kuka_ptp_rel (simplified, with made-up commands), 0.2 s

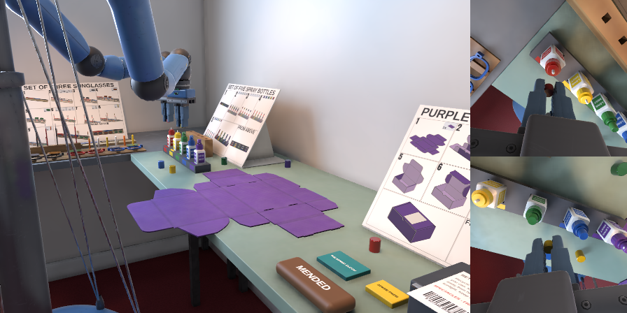R joints -20 21 87 0 -108 27, 527 -52 146, 0 0 -100, -11 -99 0, 12. L joints -13 37 60 0 -97 11, 633 91 140, 0 0 -100, -3 -100 0, 12. Torso joints 709. Base. Camera -612 -866 366, 86 45 -24, 47 -89 -1

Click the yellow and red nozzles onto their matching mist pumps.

R: PTP_REL {A1 0.13, A2 0.05, A3 -0.16, A4 0.06, A5 0.08, A6 -0.11}
R: GRIP(0.0)
L: PTP_REL {A1 -0.07, A2 0.19, A3 -0.41, A4 -0.04, A5 0.17, A6 0.06}
L: GRIP(0.1)
